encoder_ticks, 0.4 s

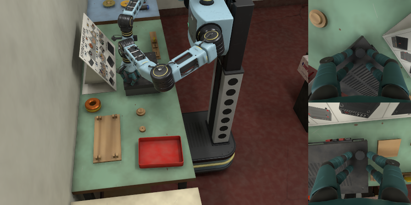R joints 84 40 -95 105 83 -83 159, 449 -131 919, 0 0 -100, -7 -100 0, 32, tips 19 -24 131, 19 24 131, -19 24 131, -19 -23 131. L joints 77 33 -87 101 78 -88 -155, 454 92 918, 0 0 -100, 74 -67 0, 31, tips 18 24 131, 19 -23 131, -19 -23 131, -19 24 131. Torso joints 721. Base. Camera 413 1321 2030, -4 -68 -73, -99 10 -4
3002,2509,970,3245,2993,1105,3861,32,19,-24,131,19,24,131,-19,24,131,-19,-23,131,2922,2426,1062,3196,2938,1045,290,31,18,24,131,19,-23,131,-19,-23,131,-19,24,131,721,0,0,2048

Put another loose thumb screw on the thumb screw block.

2998,2504,974,3242,2992,1103,3941,32,19,-24,131,19,25,131,-19,23,131,-19,-23,131,2925,2429,1059,3200,2941,1046,219,31,18,24,131,19,-23,131,-19,-23,131,-19,23,131,721,0,0,2048
